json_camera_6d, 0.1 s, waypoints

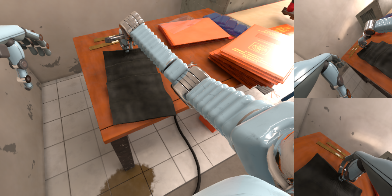R -105 -247 735, 0 62 79, -25 -76 60, 0, tips 15 77 125, 25 89 126, 6 91 126, -11 90 122, -28 93 106. L -292 -85 389, 0 61 79, 13 78 -61, 108, tips 16 -23 126, 25 -155 127, 7 -155 127, -11 -156 122, -28 -156 103. Camera 477, 0 -62 -79
{"right": {"position": [-0.105, -0.247, 0.735], "rotation": [-0.969, 0.194, -0.153, -0.247, -0.762, 0.598], "gripper": 0.000, "thumb": [0.015, 0.077, 0.125], "index": [0.025, 0.089, 0.126], "middle": [0.006, 0.091, 0.126], "ring": [-0.011, 0.090, 0.122], "little": [-0.028, 0.093, 0.106]}, "left": {"position": [-0.292, -0.085, 0.389], "rotation": [0.992, -0.101, 0.079, 0.128, 0.783, -0.609], "gripper": 0.108, "thumb": [0.016, -0.023, 0.126], "index": [0.025, -0.155, 0.127], "middle": [0.007, -0.155, 0.127], "ring": [-0.011, -0.156, 0.122], "little": [-0.028, -0.156, 0.103]}}

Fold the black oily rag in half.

{"right": {"position": [-0.105, -0.260, 0.725], "rotation": [-0.969, 0.194, -0.154, -0.248, -0.762, 0.598], "gripper": 0.000, "thumb": [0.018, 0.093, 0.118], "index": [0.022, 0.079, 0.122], "middle": [0.005, 0.085, 0.124], "ring": [-0.011, 0.090, 0.123], "little": [-0.028, 0.094, 0.106]}, "left": {"position": [-0.292, -0.084, 0.390], "rotation": [0.992, -0.103, 0.079, 0.129, 0.782, -0.610], "gripper": 0.108, "thumb": [0.016, -0.023, 0.126], "index": [0.025, -0.155, 0.127], "middle": [0.007, -0.155, 0.127], "ring": [-0.011, -0.156, 0.122], "little": [-0.028, -0.156, 0.103]}}
